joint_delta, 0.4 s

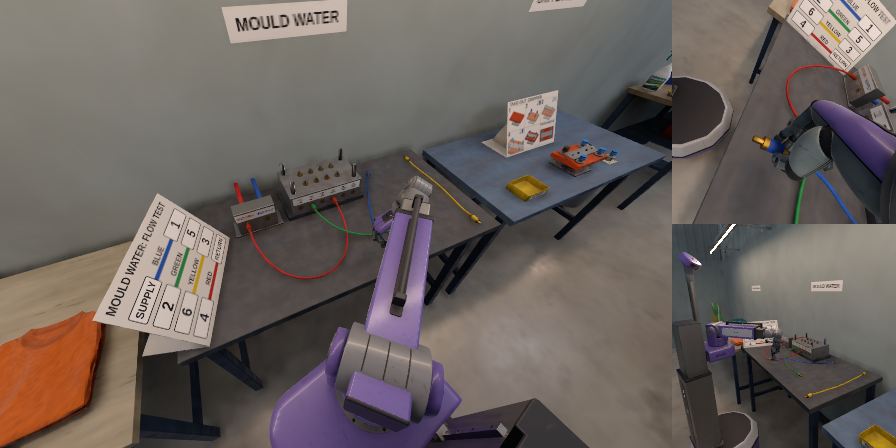R joints 56 88 39 23 -103 -116, 350 -349 95, -12 -12 -99, 45 88 -16, 11, tips 14 34 122, 24 60 122, 6 60 122, -7 29 65, -17 30 61. Torso joints 710. Base. Camera 19 124 808, 53 -40 -75, -60 -80 0

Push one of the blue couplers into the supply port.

R500500500501500500489t505527488i497487496m499487494r499500497l502501502 B505529500
